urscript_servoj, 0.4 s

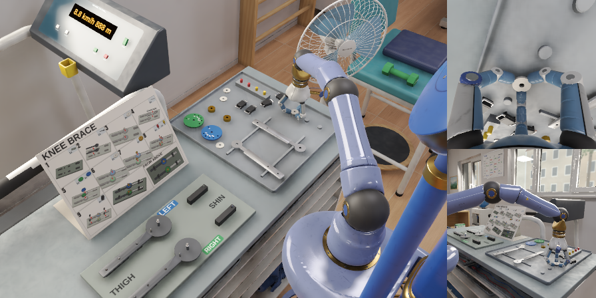R joints 46 64 8 49 -8 67 -129, 527 -424 6, 0 0 -100, 0 100 0, 25, tips 0 -21 132, 17 9 132, -18 10 132. Torso joints 538. Base. Camera -87 742 1138, 44 -53 -72, -76 -65 1
servoj([0.7981, 1.1238, 0.1459, 0.8581, -0.1384, 1.1682, -2.2483])
rq_move(210)
set_thumb([0.000, -0.021, 0.132])
set_index([0.017, 0.009, 0.132])
set_middle([-0.018, 0.010, 0.132])
set_torso([0.538])
set_base([0.000, 0.000, 0.0000])

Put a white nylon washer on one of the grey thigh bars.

servoj([0.7982, 1.1193, 0.1463, 0.8567, -0.1382, 1.1739, -2.2485])
rq_move(237)
set_thumb([0.000, -0.019, 0.130])
set_index([0.013, 0.008, 0.130])
set_middle([-0.014, 0.008, 0.129])
set_base([0.000, 0.000, -0.0005])
